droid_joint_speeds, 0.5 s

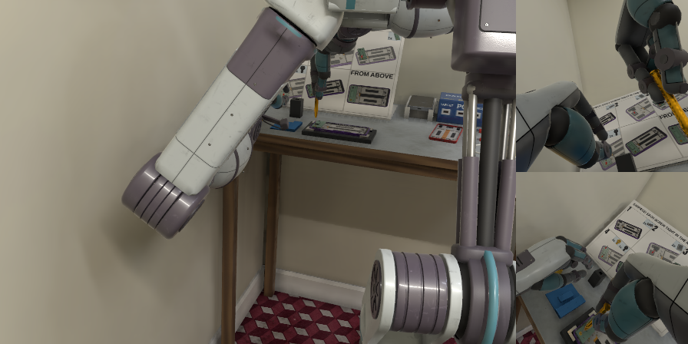R joints 109 8 -100 111 -143 80 -86, 588 258 938, 8 7 -99, 95 30 10, 0, tips 22 46 153, 25 69 155, 9 56 79. L joints 10 34 3 111 23 12 24, 672 355 903, 88 -31 -36, -41 -10 -91, 0, tips 22 -45 154, 25 -71 155, 9 -55 93. Torso joints 462. Base. Camera -817 214 1254, 92 13 -37, 15 -99 3

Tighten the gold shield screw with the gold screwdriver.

[-0.03, -0.10, 0.02, -0.05, 0.02, 0.29, 0.25, 1.00, 0.000, 0.000, 0.000, 0.000, 0.000, 0.000, 0.000, 0.000, 0.000, 0.00, 0.00, 0.00, 0.00, 0.00, 0.00, 0.00, 1.00, 0.000, 0.000, 0.000, 0.000, 0.000, 0.000, 0.000, 0.000, 0.000, 0.000, 0.000, 0.000, 0.000]
